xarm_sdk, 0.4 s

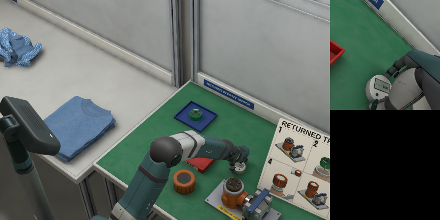R 679 -43 17, 0 0 -100, 100 -10 0, 32, tips 15 15 124, 15 79 126, 6 44 63. Base. Camera -387 -685 1570, 51 49 -71, 66 -75 -5
arm.set_servo_cartesian([679.2, -43.0, 17.2, -179.9, -0.2, 84.4])
arm.set_gripper_position(282)
arm.move_thumb(15.0, 14.9, 124.5)
arm.move_index(15.1, 79.0, 125.8)
arm.move_middle(6.1, 44.4, 62.6)
base.move(0.0, 0.0, 0.0)

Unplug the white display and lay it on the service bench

arm.set_servo_cartesian([678.7, -42.6, 19.2, -179.9, -0.2, 84.4])
arm.set_gripper_position(314)
arm.move_thumb(15.0, 11.4, 124.3)
arm.move_index(15.3, 82.4, 125.8)
arm.move_middle(6.1, 44.4, 62.5)
base.move(0.1, 0.0, 0.0)
